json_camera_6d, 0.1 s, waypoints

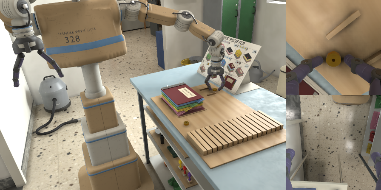R -361 -59 815, 10 88 46, 93 -24 26, 126, tips 0 -74 146, 0 74 147. L 434 -41 1414, 10 88 46, -95 -5 30, 35, tips 0 26 146, 0 -25 147. Base. Camera 679, -10 -88 -46
{"right": {"position": [-0.361, -0.059, 0.815], "rotation": [-0.345, -0.402, 0.848, 0.934, -0.242, 0.265], "gripper": 0.126, "thumb": [0.000, -0.074, 0.146], "index": [0.000, 0.074, 0.147]}, "left": {"position": [0.434, -0.041, 1.414], "rotation": [-0.291, 0.463, -0.837, -0.951, -0.050, 0.304], "gripper": 0.035, "thumb": [0.000, 0.026, 0.146], "index": [0.000, -0.025, 0.147]}, "base": [0.000, 0.000, 0.000]}

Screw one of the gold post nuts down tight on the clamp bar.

{"right": {"position": [-0.362, -0.059, 0.815], "rotation": [-0.344, -0.401, 0.849, 0.933, -0.243, 0.264], "gripper": 0.126, "thumb": [0.000, -0.074, 0.146], "index": [0.000, 0.074, 0.147]}, "left": {"position": [0.434, -0.041, 1.413], "rotation": [-0.299, 0.463, -0.835, -0.949, -0.049, 0.312], "gripper": 0.034, "thumb": [0.000, 0.026, 0.146], "index": [0.000, -0.026, 0.146]}, "base": [0.000, 0.000, 0.000]}
